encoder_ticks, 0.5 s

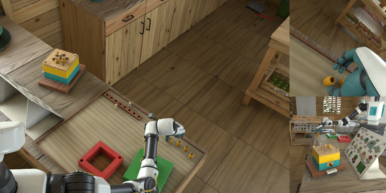R joints 17 42 73 17 -65 39, 477 -605 59, 0 0 -100, 69 -72 0, 37, tips 15 21 124, 24 73 125, 6 73 125, -10 40 66, -22 39 59. Torso joints 459. Base. Camera -392 -260 1288, 68 -14 -72, -10 -99 10
2247,2527,2884,2244,1307,2496,37,15,21,124,24,73,125,6,73,125,-10,40,66,-22,39,59,459,0,0,2048

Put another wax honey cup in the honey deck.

2251,2508,2847,2227,1338,2492,37,15,21,124,24,73,125,7,73,125,-10,40,66,-21,40,60,459,0,0,2048
